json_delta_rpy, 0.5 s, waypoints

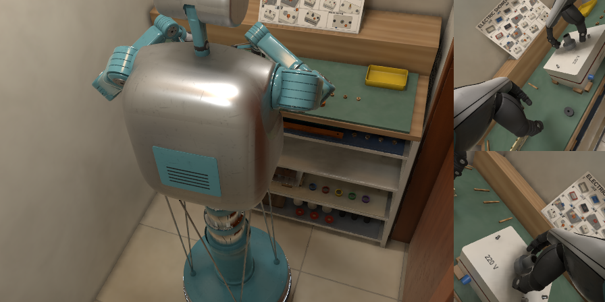R 533 11 947, 0 0 -100, 99 17 0, 62, tips 15 9 124, 21 85 125, 4 86 125. L 490 247 968, 0 0 -100, -94 34 0, 25, tips 15 -19 124, 15 -74 125, 6 -44 74. Base. Camera -765 -413 1984, 60 29 -74, 32 -94 -10

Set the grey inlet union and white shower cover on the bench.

{"right": {"position": {"x": 0.3, "y": -0.4, "z": -9.3}, "rotation": {"roll": 0.1, "pitch": 0.2, "yaw": 0.2}, "grip": 0.65, "thumb": {"thumb_x": 0.2, "thumb_y": 0.1, "thumb_z": 0.0}, "index": {"index_x": 0.8, "index_y": 0.4, "index_z": 0.0}, "middle": {"middle_x": 0.0, "middle_y": 0.2, "middle_z": 0.0}}, "left": {"position": {"x": 0.0, "y": 0.0, "z": 0.2}, "thumb": {"thumb_x": 0.2, "thumb_y": -0.1, "thumb_z": 0.0}, "index": {"index_x": -0.1, "index_y": 0.3, "index_z": 0.0}, "middle": {"middle_x": 0.0, "middle_y": -0.1, "middle_z": 0.2}}}
